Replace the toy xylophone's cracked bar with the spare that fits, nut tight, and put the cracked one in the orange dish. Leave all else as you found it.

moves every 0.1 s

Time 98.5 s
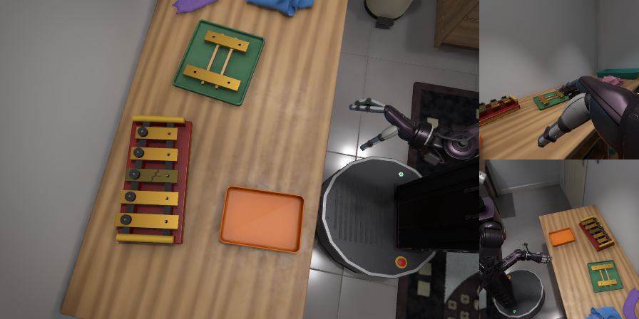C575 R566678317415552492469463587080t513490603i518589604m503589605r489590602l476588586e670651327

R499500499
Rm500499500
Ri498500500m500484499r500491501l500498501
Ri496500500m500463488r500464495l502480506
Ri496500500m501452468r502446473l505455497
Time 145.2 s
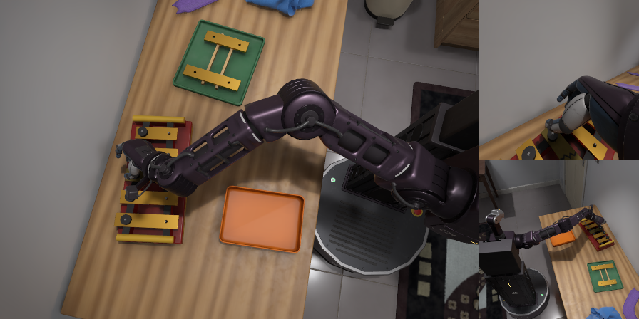C575 R428679292441579483459488590023t513515604i513563605m506536562r492533555l482533550e524630306

R500522497496522492500t501508499i501492499m500500499r500501499
R501525498495525492500t500498500i500503500m500500501r500500501l500500501e479529471
R501525498495525492500e482529466
R501520499496520494500t499496501e486523466
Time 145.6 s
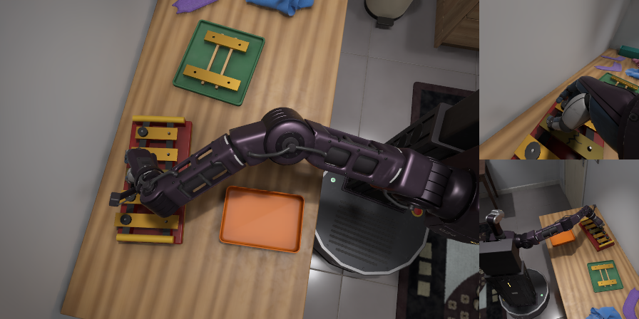C575 R428688291447584496488497599019t513517604i513562605m505536562r492534555l482533550e516640295

R502514500497513495500e491515473
R501506499499506498500
R502501499
hold
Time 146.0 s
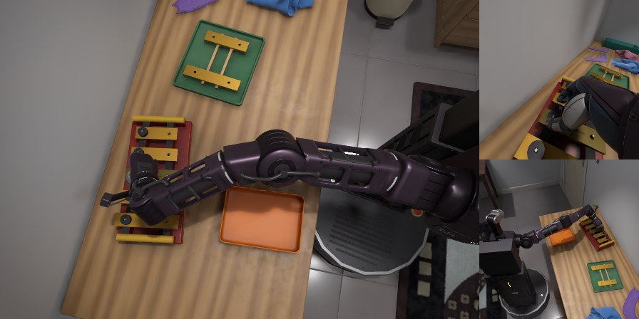C575 R428693292450587501501500600022t513515605i513564605m505536563r492534556l482533550e514643288

R502499500500500500500
hold
hold
hold
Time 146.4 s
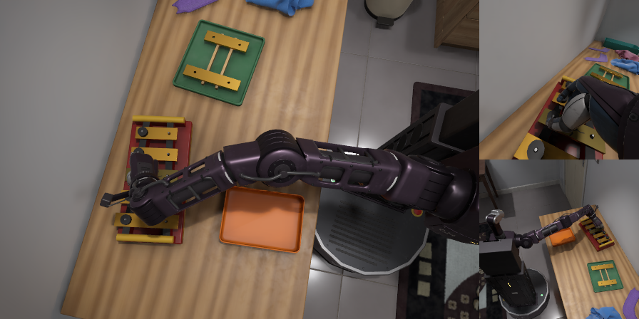C575 R428693291450587501501500600022t513515605i513564605m505536563r492534556l482533550e514643288

R502507500
R502514500
R502518500
R501515499
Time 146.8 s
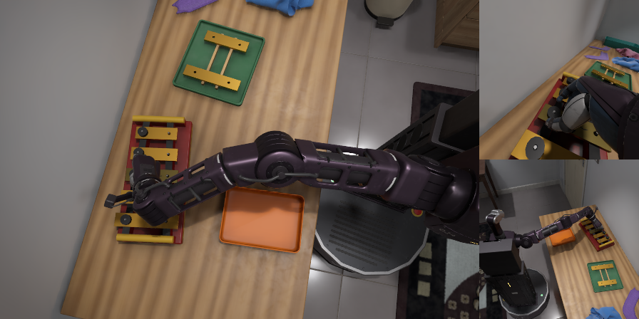C575 R428698292450587501501500600022t513515605i513564605m505536563r492534556l482533550e514645288

R502509499
R502503500
hold
hold
R502499500500498500500t500507500i500496500
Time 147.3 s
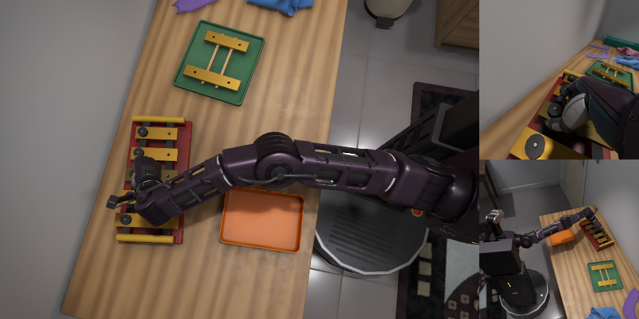C575 R429700291450587501501500600022t513515605i513564605m505536563r492534556l482533550e514646288

R501499500500496500500
R501499502500489499500
R501499502500480498500t500505500i499496500
R500499503501469495500t500500499e510487532
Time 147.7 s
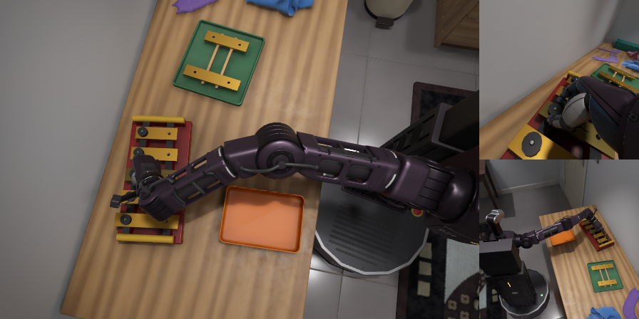C575 R428700291452587494486500599014t513521605i513560605m505536563r492534556l482533550e515645294

R500499503502460493500t500500499i500496500
R499498503505455490500i500496500
R498498502508451487500t500499500i501496500
R497497500513451487500t500503500
